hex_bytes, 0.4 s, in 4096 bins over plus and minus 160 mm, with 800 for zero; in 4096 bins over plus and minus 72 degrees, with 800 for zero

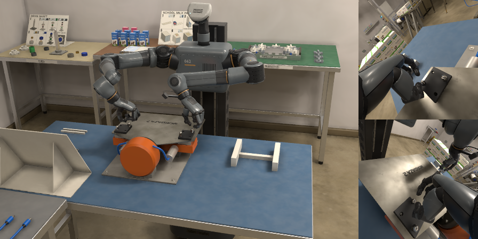R -263 846 1840, -1 100 1, 100 1 6, 8, tips 18 29 107, 25 64 109, 6 44 75, -13 41 67. L 39 842 1765, -1 100 -1, -78 0 63, 8, tips 17 -30 108, 25 -64 109, 6 -44 75, -13 -40 67. Base. Camera 990, -1 41 91, 100 3 0

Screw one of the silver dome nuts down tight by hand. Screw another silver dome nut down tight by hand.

7F880D7FA7F77FA6F9E90800800800800800800800800800800800800800800800800800800EA8800800800800800800800800800800800800800800801
